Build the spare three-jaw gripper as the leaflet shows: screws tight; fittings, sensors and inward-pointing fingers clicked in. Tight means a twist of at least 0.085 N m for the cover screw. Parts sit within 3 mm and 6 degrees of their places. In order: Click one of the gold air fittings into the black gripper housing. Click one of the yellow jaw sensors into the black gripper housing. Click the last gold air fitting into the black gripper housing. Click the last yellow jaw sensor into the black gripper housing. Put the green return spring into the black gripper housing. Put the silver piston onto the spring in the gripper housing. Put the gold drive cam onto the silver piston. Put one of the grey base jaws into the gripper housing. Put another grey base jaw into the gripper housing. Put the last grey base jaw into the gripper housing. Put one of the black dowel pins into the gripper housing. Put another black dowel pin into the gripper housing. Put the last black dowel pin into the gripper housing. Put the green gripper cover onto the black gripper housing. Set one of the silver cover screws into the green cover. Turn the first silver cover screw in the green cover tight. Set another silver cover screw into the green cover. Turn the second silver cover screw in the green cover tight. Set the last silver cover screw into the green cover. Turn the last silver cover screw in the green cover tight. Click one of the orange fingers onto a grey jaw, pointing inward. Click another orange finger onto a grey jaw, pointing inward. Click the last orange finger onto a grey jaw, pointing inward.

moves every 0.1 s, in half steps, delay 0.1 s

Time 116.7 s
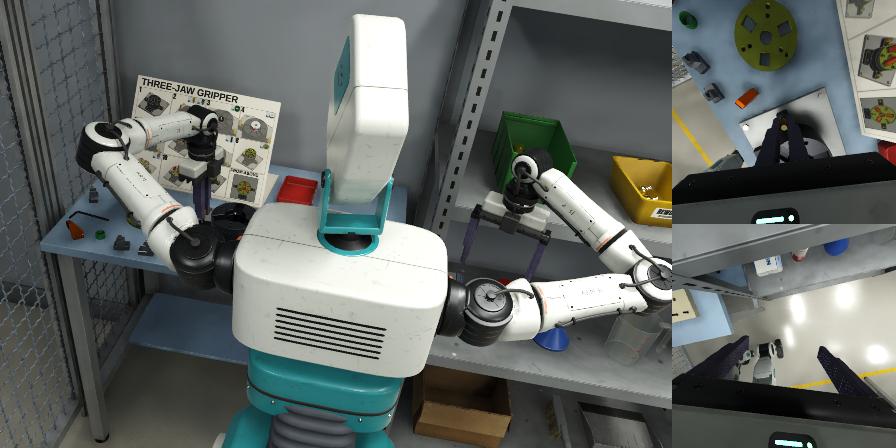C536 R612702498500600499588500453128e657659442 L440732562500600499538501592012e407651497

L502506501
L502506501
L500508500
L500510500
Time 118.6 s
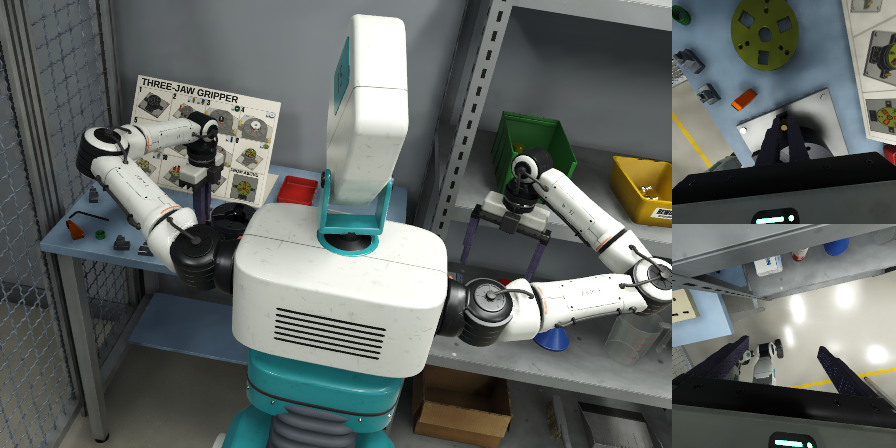C536 R612702498500600499588500453128e657659442 L440736562500600499538501592012e406654497

hold
hold
L502496501
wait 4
L500500500
hold
hold
hold
L500500500500500500515
L500500500500500500511
hold
hold
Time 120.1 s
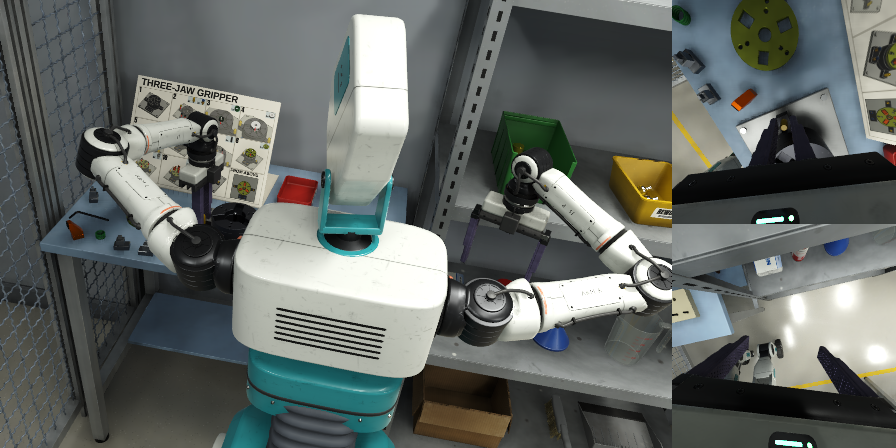C536 R612702498500600499588500453128e657659442 L440736562500600499538501592027e406654497

hold
hold
L500492500
L501472498
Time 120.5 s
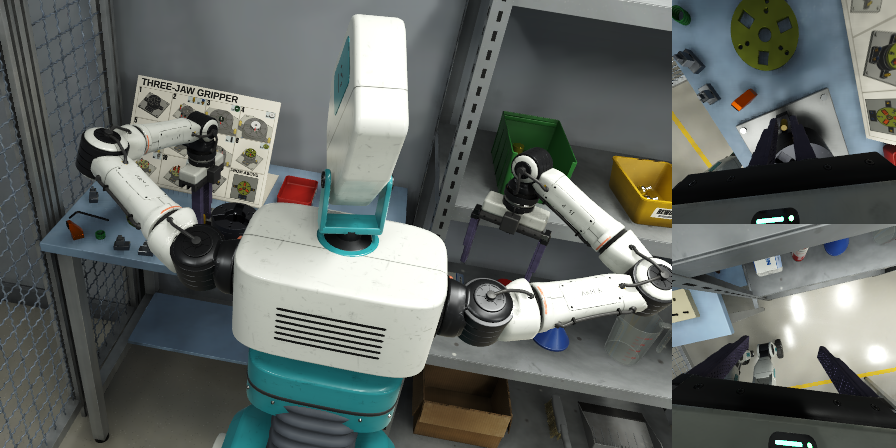C536 R612702498500600499588500453128e657659442 L440735562500600499538501592023e406654497

L503450500
L502438501
L486444498500500500517
L451466490
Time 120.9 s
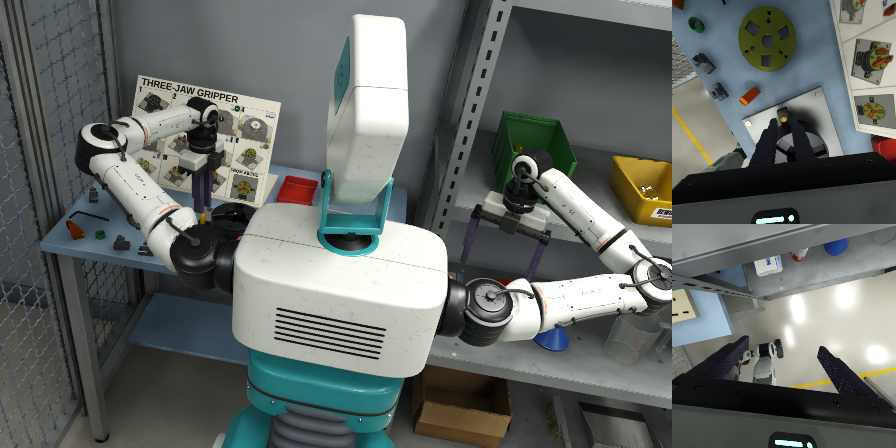C536 R612702498500600499588500453128e657659442 L440723562500600500539500592023e405651496

L419490481
L402508477
L396518475
L393520475e468518454
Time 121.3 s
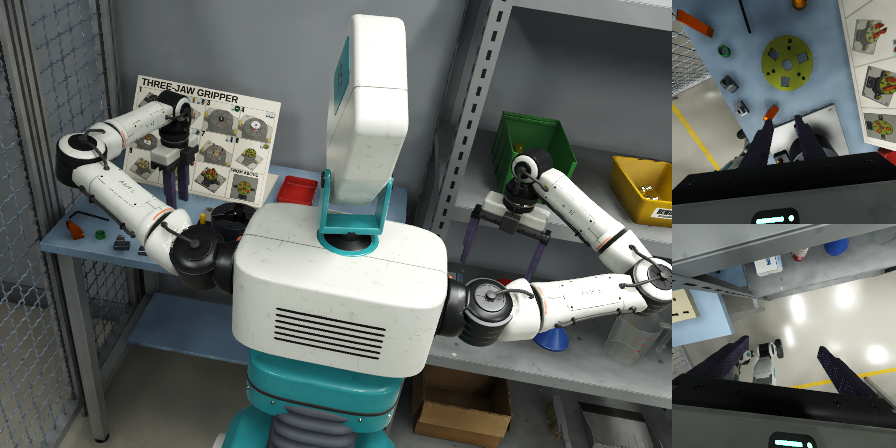C536 R612702498500600499588500453128e657659442 L420724557500600500538500592040e397655486

L394520476
L394518476
L394520473
L397520473
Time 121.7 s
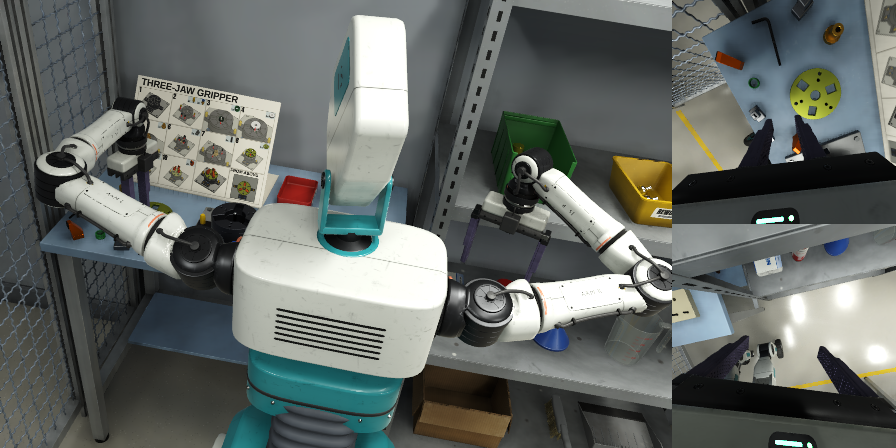C536 R612702498500600499588500453128e657660442 L397728552500600499538500592040e392660477

L406524475
L425538484
L450546491
L477544496
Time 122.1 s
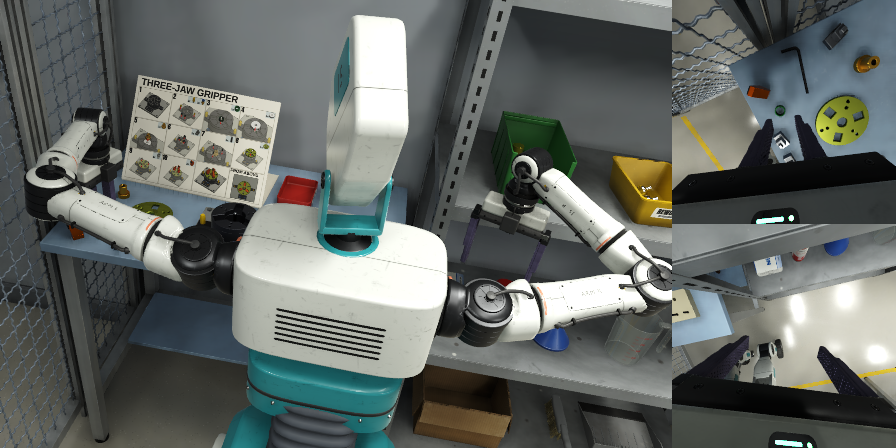C536 R612702498500600499588500453128e657660442 L380736548500600499538500592040e390663474

L496534499
L501518498
hold
hold
